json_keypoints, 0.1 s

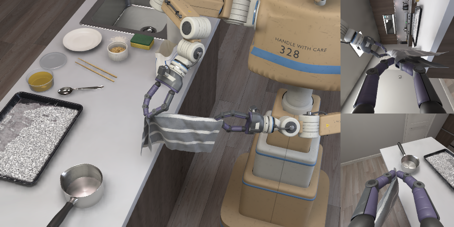R 541 -436 1190, 77 -35 -54, -42 -91 -1, 0, tips 0 -11 148, 0 4 148. L 411 -239 1082, 30 -95 11, 4 -10 -99, 0, tips 0 2 146, 0 -11 148. Camera 1513 -12 2239, -66 -24 -71, -32 95 -2
{"right": {"points": [449.1, -394.2, 1254.5, 545.5, -426.8, 1190.0, 537.1, -444.9, 1189.8], "thumb": [0.0, -10.6, 148.3], "index": [0.0, 4.4, 148.0]}, "left": {"points": [374.9, -125.4, 1068.4, 411.0, -240.2, 1071.9, 410.2, -238.1, 1091.8], "thumb": [0.0, 1.7, 146.2], "index": [0.0, -11.2, 147.8]}}

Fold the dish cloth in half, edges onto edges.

{"right": {"points": [457.0, -415.4, 1218.9, 546.9, -459.0, 1151.7, 536.3, -476.0, 1151.6], "thumb": [0.0, 11.4, 137.3], "index": [0.0, -22.6, 133.0]}, "left": {"points": [371.6, -143.6, 1078.3, 404.6, -259.2, 1072.2, 404.3, -258.6, 1092.2], "thumb": [0.0, -30.3, 122.6], "index": [0.0, 35.7, 111.2]}}
